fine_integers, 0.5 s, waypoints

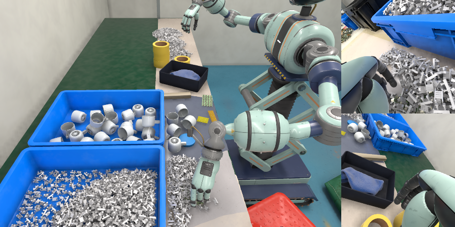R 488 -347 236, -1 0 -100, 70 71 0, 46, tips 15 16 124, 21 77 125, 4 77 126, -12 77 122. L 553 605 23, 0 -2 -100, -37 -93 1, 43, tips 15 -7 118, 15 -86 120, 6 -44 74, -10 -40 66. Camera 658 1001 671, -3 -78 -62, -100 3 1
48839,-34688,23577,-11862,-28983,7,4551,1506,1643,12433,2107,7670,12546,375,7719,12564,-1239,7738,12157,55282,60468,2327,30716,-5843,35,4299,1471,-705,11836,1542,-8645,11979,613,-4363,7443,-970,-4000,6615

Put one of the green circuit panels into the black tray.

48809,-34686,23596,-11861,-28986,8,4576,1499,1596,12448,2112,7737,12556,416,7774,12510,-1240,7747,12143,55233,60502,307,30745,-5854,64,4278,1552,-682,11885,1546,-8650,11976,613,-4380,7506,-970,-3995,6549
